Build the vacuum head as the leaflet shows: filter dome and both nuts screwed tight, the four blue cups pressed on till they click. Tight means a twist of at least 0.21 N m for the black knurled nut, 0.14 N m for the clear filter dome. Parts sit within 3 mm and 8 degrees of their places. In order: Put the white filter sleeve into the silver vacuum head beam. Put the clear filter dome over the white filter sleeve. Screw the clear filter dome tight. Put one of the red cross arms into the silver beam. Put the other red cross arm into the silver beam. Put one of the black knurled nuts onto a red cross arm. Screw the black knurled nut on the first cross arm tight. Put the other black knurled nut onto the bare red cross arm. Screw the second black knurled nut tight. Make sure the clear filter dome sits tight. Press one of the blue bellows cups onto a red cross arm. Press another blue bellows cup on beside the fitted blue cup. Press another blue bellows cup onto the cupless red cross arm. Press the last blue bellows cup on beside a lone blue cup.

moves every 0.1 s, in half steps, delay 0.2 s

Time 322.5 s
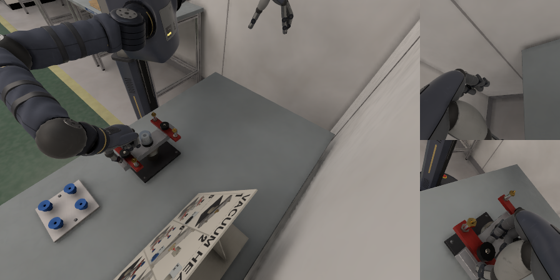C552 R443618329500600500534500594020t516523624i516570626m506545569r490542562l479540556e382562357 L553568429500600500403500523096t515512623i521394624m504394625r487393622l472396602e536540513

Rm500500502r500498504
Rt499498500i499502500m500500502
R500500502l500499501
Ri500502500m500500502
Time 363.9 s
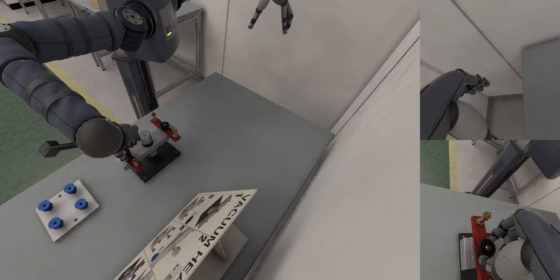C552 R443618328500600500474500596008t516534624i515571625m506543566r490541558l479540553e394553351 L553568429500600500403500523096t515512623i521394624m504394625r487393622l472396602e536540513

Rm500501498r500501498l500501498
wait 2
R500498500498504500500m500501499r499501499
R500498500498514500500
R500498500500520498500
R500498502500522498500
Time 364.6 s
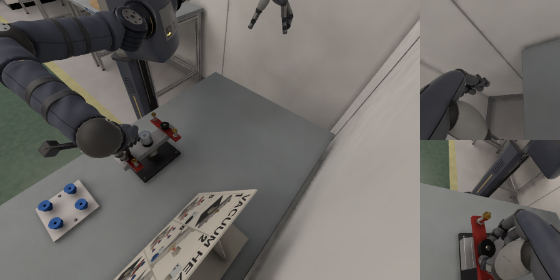C552 R443618328500600499476501597009t515534624i515570625m506545563r490542556l478542551e394552351 L553569429500600500403500523096t515512623i521394624m504394625r487393622l472396602e536540513

R502498502500522500500
R502498502500522500500
R502498502500520500500
R502498502500522500500t507526489i503473491r500501500
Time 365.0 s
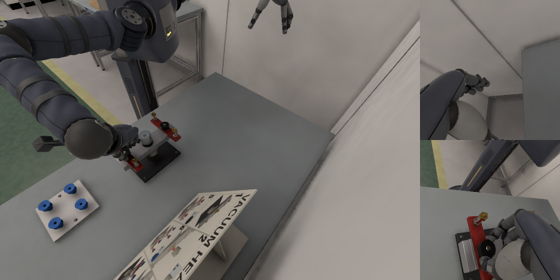C552 R443618328500600500492500600009t513534624i516570625m506545563r490542556l478542551e392552353 L553568428500600500403500523096t515512623i521394624m504394625r487393622l472396602e536540513

R502498502500522498500
R502498502500522498500t510527489
R502498502500522500500
R502498502500522500500
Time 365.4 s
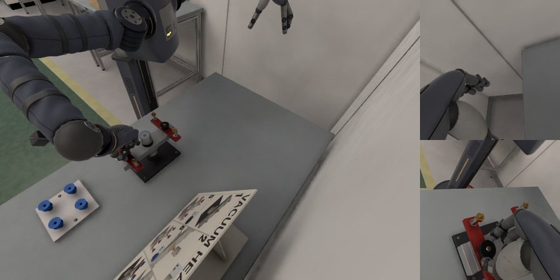C552 R443618328500600500508500600009t510533624i516569625m506545563r490543556l478542551e389551354 L553568429500600500403500523096t515512623i521394624m504394625r487393622l472396602e536540513

R502498500498522500500t514527489i503475492
R502498500498524498500
R502498502500524498500
R500500500500492502500t516528488i501475491
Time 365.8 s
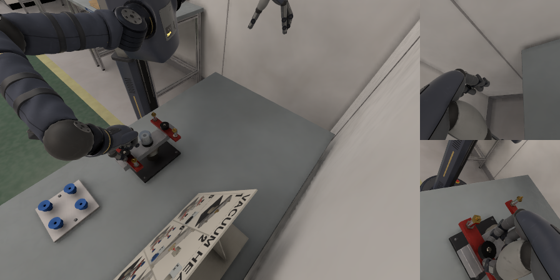C552 R442618328499600499523501597008t508534623i517569625m506545563r490543556l478542551e387549356 L553568429500600500403500523096t515512623i521394624m504394625r487393622l472396602e536540513

hold
Rt517528488
hold
Rt518528488i502476492
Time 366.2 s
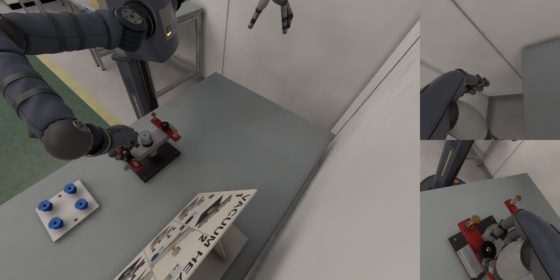C552 R442618328499600499521501598009t509533624i516569625m506545563r490543556l478542551e388550356 L553569429500600500403500523096t515512623i521394624m504394625r487393622l472396602e536540513

R500500500500500500500t511516495i501486496
Rt501502500i500499500
Rt500499500i501501500
Rt500498500i500503500
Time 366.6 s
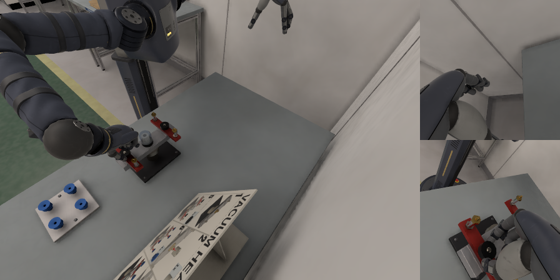C552 R442618328499600499520501598010t509532624i515569625m506545563r490543556l478542551e388550356 L553569429500600500403500523096t515512623i521394624m504394625r487393622l472396602e536540513

Rt501497500i500503500
Rt502492500i500505500m500499502r500499502l500499501
Rt504491500i499505500m500499506r500497503l501498503
Rt504493500i499502500r500497505l501498506
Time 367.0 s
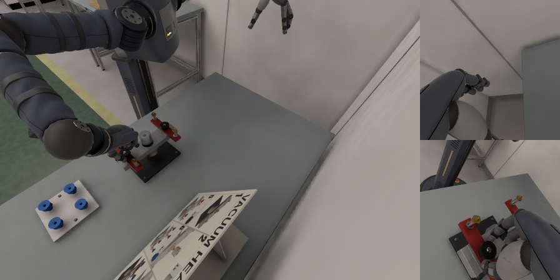C552 R442618328499600499521501598014t509529624i516572625m506545563r490543556l478542551e388550356 L553569429500600500403500523096t515512623i521394624m504394625r487393622l472396602e536540513

Rt504497500i499498500m500500506r500499506l500500504
Ri500496500m500500506r500500505l500500502
Rt502500500r500499503l500500502
Rm500500502r500500502
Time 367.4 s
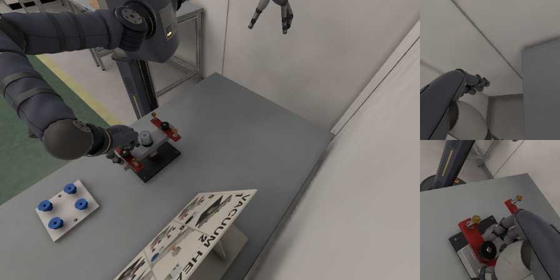C552 R442618328499600499521501598022t513522624i515574625m506544570r490540562l478540556e388550356 L553569429500600500403500523096t515512623i521394624m504394625r487393622l472396602e536540513

Rm500500502r500500502
Rl500500502
R500500500500492500500
R502500500500474500500l501500501
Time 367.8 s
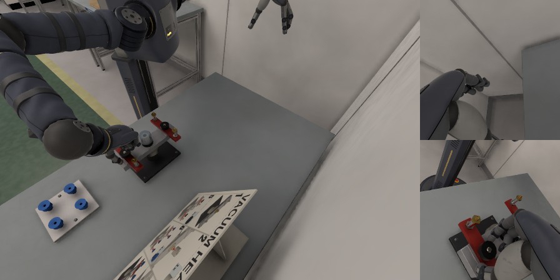C552 R442618328499600499521501598021t515522624i515572625m506543574r490540565l478540558e388550356 L553569429500600500403500523096t515512623i521394624m504394625r487393622l472396602e536540513

R504500500500462500500
R504500498500458500500
R504500500500458500500
R504500500500458502500
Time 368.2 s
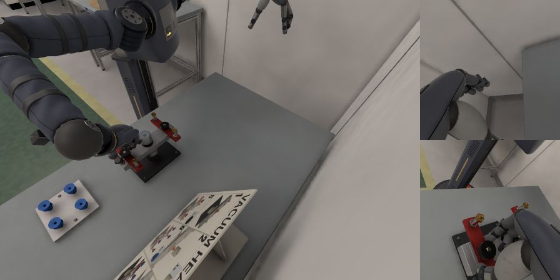C552 R443618328500600499496501600021t515522624i515572625m506543574r490540566l479540559e391552353 L553569429500600500403500523096t515512623i521394624m504394625r487393622l472396602e536540513

R502498500500466502500
R502498500500482500500
hold
hold
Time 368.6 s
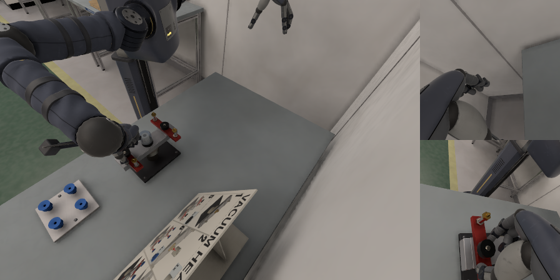C552 R444618328499600499473501596021t515522624i515573625m506543574r490540566l479540559e394553351 L553569429500600500403500523096t515512623i521394624m504394625r487393622l472396602e536540513

hold
R500500500
hold
Ri499498500
hold
hold
Ri500498500
Rt500504500i500499500
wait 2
Rt500503501
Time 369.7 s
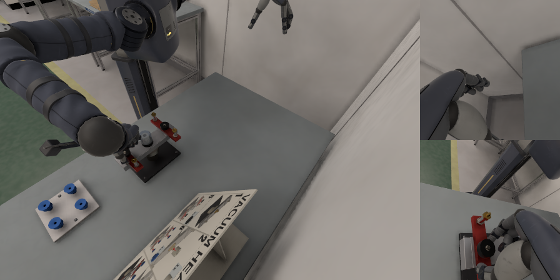C552 R444618328500600499473501596020t515523624i515572626m506543574r490540566l479540559e394553351 L553569429500600500403500523096t515512623i521394624m504394625r487393622l472396602e536540513

Rt500503501
Rt500503500
Rt500505500
Rt500505500
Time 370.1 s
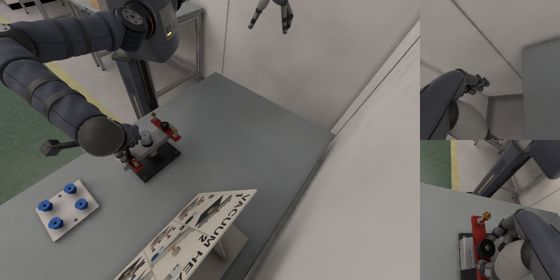C552 R444618328500600499473501596015t515528625i515573626m506543574r490540566l479540559e394553351 L553569429500600500403500523096t515512623i521394624m504394625r487393622l472396602e536540513

Rt500504500
Rt500505500
Rt501512496i502487497m500500499r500500499
Rt502521492i503477494m500500497r500500497l500500497
Rt502521491i503476493
Rt502522491i503476493m500500497r500500497
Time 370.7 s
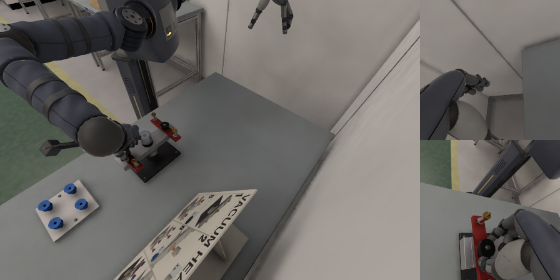C552 R444618328500600499473501596009t515533624i515571625m506544572r490540564l479540558e394553351 L553569429500600500403500523096t515512623i521394624m504394625r487393622l472396602e536540513

Rm500500497r500500497l501501498
Rm500500497l501501498
Rt502516494i503482495m500500497r500500497l501501498
Rm500500497r500501497l500500498
Rm500500497l500500498
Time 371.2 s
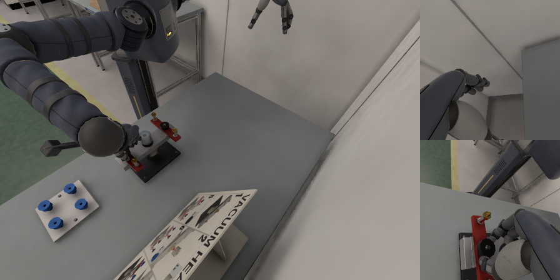C552 R444618328500600499473501596009t514533624i514570625m506544568r490540560l479541555e394553351 L553569429500600500403500523096t515512623i521394624m504394625r487393622l472396602e536540513

Rm500500497r500501497l500500498
hold
Rm500501498r500501498l500501498
hold
hold
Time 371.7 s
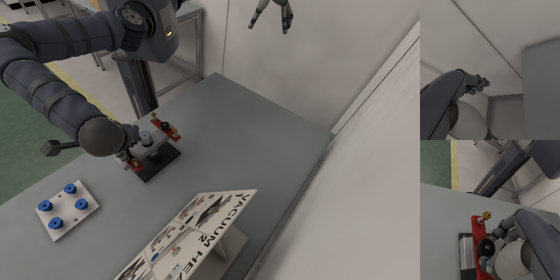C552 R444618328500600499473501596009t514533624i514570625m506544564r490541556l478541551e394553351 L553569429500600500403500523096t515512623i521394624m504394625r487393622l472396602e536540513

Rm500501499r499502499
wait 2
R500498500500504500500
R500498500500512500500
R500498500500520500500
R500498500500522500500
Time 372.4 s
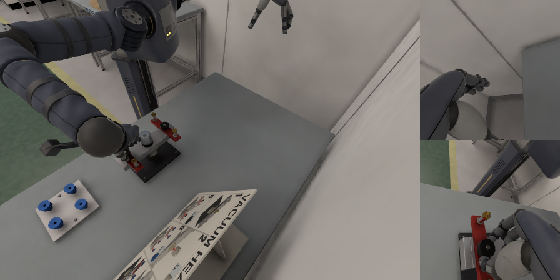C552 R444618328499600499477500597010t514533624i515570625m506545563r490543556l478542551e394553351 L553569429500600500403500523096t515512623i521394624m504394625r487393622l472396602e536540513

R500498500500522500500
R502500502498520500500t504521493i503478494
R502498502498520500500t506525491i504474492
R502498500500522500500t507529488i504471490
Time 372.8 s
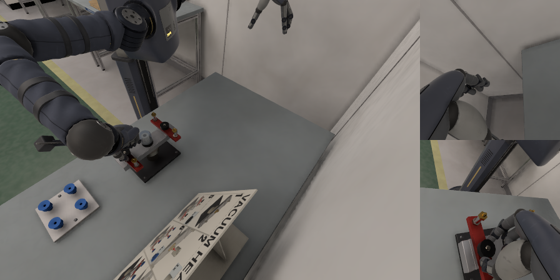C552 R443618328499600499493501600010t513533624i516570625m506545563r490543556l478542551e392552352 L553568429500600500403500523096t515512623i521394624m504394625r487393622l472396602e536540513

R502500500500522500500t508533485i504469487
R500500502500522500500t508536483i503465485
R500498502500522498500t510537482i504464484
R504498500500522498500t512537481
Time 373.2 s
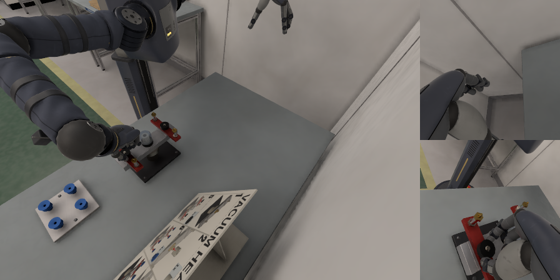C552 R443618328498600499509501600009t510533624i515568625m506545563r490543556l478542551e390551354 L553568429500600500403500523096t515512623i521394624m504394625r487393622l472396602e536540513

R502498500500522500500t513537481
R500498502500522500500
R500498502498522500500
R502498502498522500500t516536481
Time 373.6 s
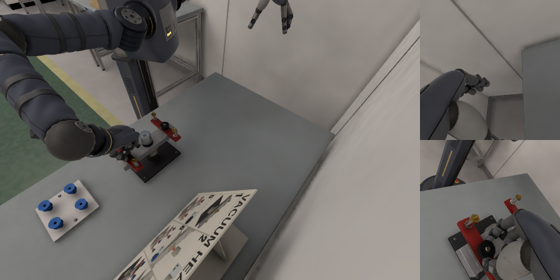C552 R443618328498600500525501597008t508534623i519568625m506545563r490543556l478542551e388550356 L553568429500600500403500523096t515512623i521394624m504394625r487393622l472396602e536540513

R502498502500522500500
R500498502500524498500t519537481
R500498500500524498500
R500498500498522500500t522537481
